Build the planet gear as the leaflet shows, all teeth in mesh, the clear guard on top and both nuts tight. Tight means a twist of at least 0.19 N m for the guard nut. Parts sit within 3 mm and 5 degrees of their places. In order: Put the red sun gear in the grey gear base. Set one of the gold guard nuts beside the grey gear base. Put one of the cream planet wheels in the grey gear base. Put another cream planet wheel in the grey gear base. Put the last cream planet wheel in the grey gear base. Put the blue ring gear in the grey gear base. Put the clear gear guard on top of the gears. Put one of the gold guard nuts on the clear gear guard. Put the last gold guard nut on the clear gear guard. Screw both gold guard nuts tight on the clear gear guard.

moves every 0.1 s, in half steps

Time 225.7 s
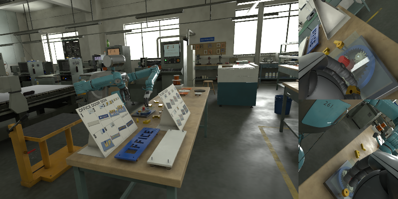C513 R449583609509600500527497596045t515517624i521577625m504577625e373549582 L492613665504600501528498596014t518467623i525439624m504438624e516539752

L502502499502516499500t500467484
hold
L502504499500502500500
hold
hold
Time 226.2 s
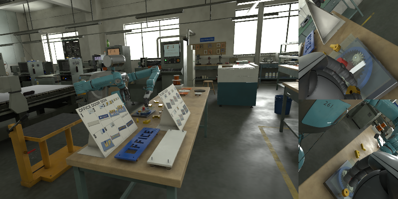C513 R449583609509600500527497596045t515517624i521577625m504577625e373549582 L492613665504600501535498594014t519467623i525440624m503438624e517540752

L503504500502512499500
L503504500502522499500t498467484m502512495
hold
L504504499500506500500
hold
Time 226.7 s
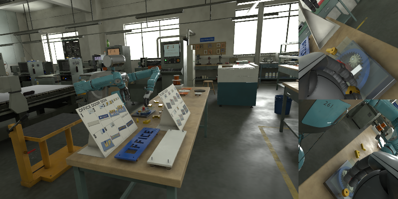C513 R449583609509600501527497596045t515517624i521577625m504577625e373549582 L492613665504600501544497590014t519467623i525440624m505437625e517542752

L504504499502502499500
Le499496496
hold
hold
L506500495500496500500t498475490i495513494m500510496
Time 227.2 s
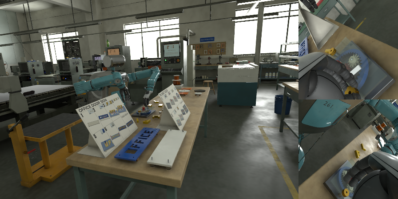C513 R449583609509600500527497596045t515517624i521577625m504577625e373549582 L491613665504600501545497589012t518466623i525443624m505436625e517542752

L508500494500490500500t499491498i498504499m500504499
L512498493499468498500t501501500i501499500m500499500
L513498491498448497500t501507501i502494501m500497500e492470496
L510498493498436497500t500507501i501493501m500496500e501498504
Re498494501 L506500498496424498500t499508501i500493501m500494500e510544503
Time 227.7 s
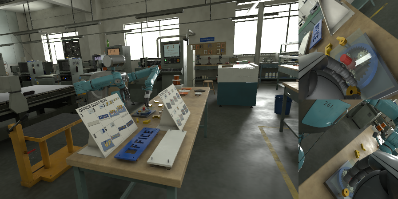C513 R449583609509600501527497596045t515517624i521577625m504577625e373549582 L493613665505600503513497599018t517469623i525439624m505434625e516539752

L503498500494416499500t499507501i498492501m500496501
L503496498494440499500t498504500i497492501m499499500
L500498497496474498500i495494500
Lt499501500i498499500
hold
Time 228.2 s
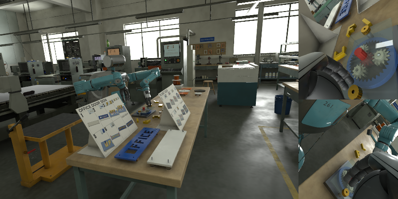C513 R449583609509600501527497596045t515517624i521577625m504577625e373548582 L493612664505600501471500596030t516475624i521429625m504431625e517545750

Lt500499500i500501500m500501500
Lt500493500i500505500m500507500
L497500500t500490500i500511500m500510500
Lt500494499i500504499m500501499
L497502500t502484495i499509497m500502498
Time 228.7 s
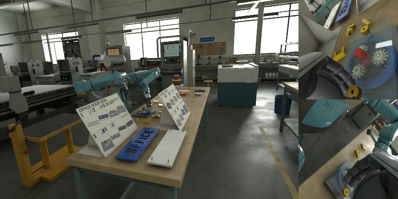C513 R449583609509600501527497596045t515517624i521577625m504577625e373548582 L493612665505600501472500596020t515471624i521435625m504436625e517545750

Lt504471487i499517493m501506496
Lt505466484i499521491m501509496
Lt505466484i499523491m501511496
Lt506467485
Lt508467485
hold
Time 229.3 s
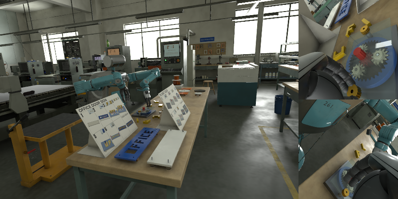C513 R450583609509600501527497596045t515517624i521577625m504577625e373548582 L493613665505600501472500596016t512468623i522437625m505438624e517545750

L499500498501502502500
L499500498501512502500
L497502500503526500500
L497502500502524499500t509466484
hold
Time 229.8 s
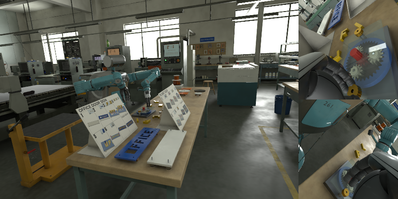C513 R450583609509600501527497596045t515517624i521577625m504577625e373548582 L493613665505600502485499599015t515468624i521436625m505439623e517544752

hold
L497502500501512502500
L497502500501522502500
L497502500501516502500
Lm500507497
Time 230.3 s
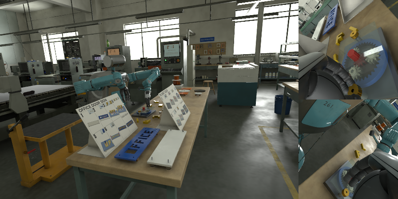C513 R450583609509600501527497596045t515517624i521577625m504577625e373548582 L493613665505600502495498600015t517468624i521436625m505440623e517544753

hold
hold
L496502498501512502500
L497502500501522502500
L497502500500518500500
Lt502466484i499524490
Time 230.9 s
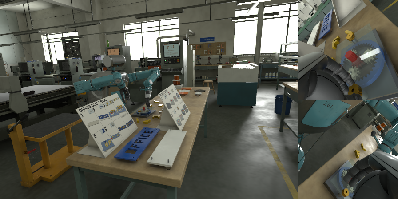C513 R450583609509600501527497596045t515517624i521577625m504577625e373548582 L494613665505600502503498600015t519468624i521436625m505441623e517544754

hold
hold
L496502498501512502500
L496502498503522500500
L496502498501518502500
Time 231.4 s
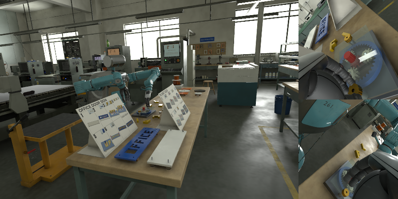C513 R450583609509600500527497596045t515517624i521577625m504577625e373548582 L494613665505600502512498599014t519468624i522436625m505442623e517543753

Lt500466484m500504498
L497502500500502500500
hold
Lt498466484
L497502500500504500500
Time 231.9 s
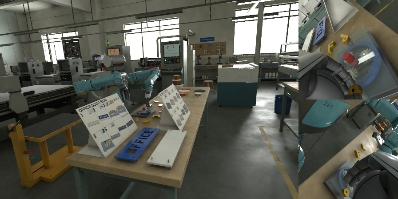C513 R449583609509600501527497596045t515517624i521577625m504577625e373548582 L494613664505600502514498599014t520468624i522436625m504442623e517543754

L496502498501514502500
L496504498503522500500
hold
L496504501500508500500
hold
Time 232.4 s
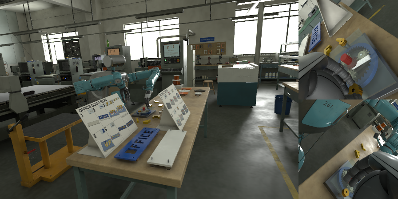C513 R449583609509600500527497596045t515517624i521577625m504577625e373548582 L494613664505600502523497597014t519468624i521436625m504443622e517544754

Lt497466484m500502499
Lt498474489i499518493
L496502501t499491497i500506498m500501500
Lt500501500i500499500m500499500
L497500500t500501500i500499500m500499500
L497496500t500501500i500499500m500498500
L498490501t500501500i500498500m500498500
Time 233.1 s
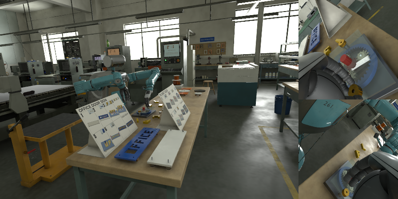C513 R449583609509600501527497596045t515517624i521577625m504577625e373548582 L493612664505600502525497597020t520471624i521433625m504440623e517544754

L498484501t499506500i500495500m500493500
L497476500t497511500i500490500m500486501
L497466500t497509500i500493500m500488502
L501454504t497505500i500498500e494474509
L505446514t498501500
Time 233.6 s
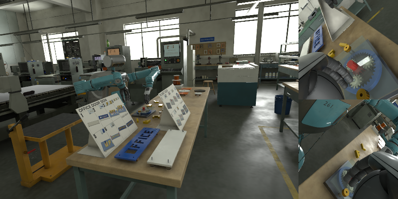C513 R449583609509600501527497596045t515517624i521577625m504577625e373548582 L493603665505600502525497597040t516481624i521425625m504426625e517540755

L518440541
L530440572
L537442592
L538446593e478500603
L532458578
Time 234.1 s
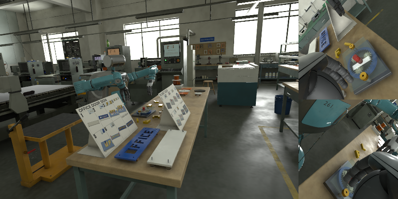C513 R449583609509600501527497596045t515517624i521577625m504577625e373548582 L501588685505600501525498597040t515481624i521426625m504426625e513538777

L522470558
L512484531
hold
hold
hold
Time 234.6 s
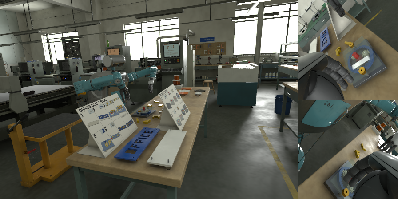C513 R449583609509600501527497596045t515517624i521577625m504577625e373548582 L503585691505600501525497597040t516481624i521426625m504426625e511539784

hold
hold
hold
hold
hold
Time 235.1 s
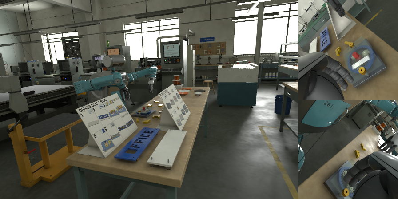C513 R449583609509600501527497596045t515517624i521577625m504577625e373548582 L503585691505600502525497597040t515481624i521426625m504426625e511539784

hold
hold
hold
hold
hold
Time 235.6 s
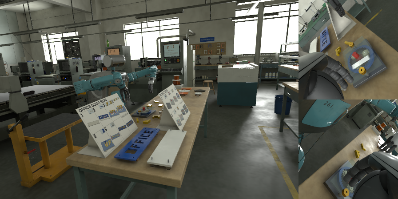C513 R449583609509600501527497596045t515517624i521577625m504577625e373548582 L503585691505600502525497597040t515481624i521426625m504426625e511539784

done
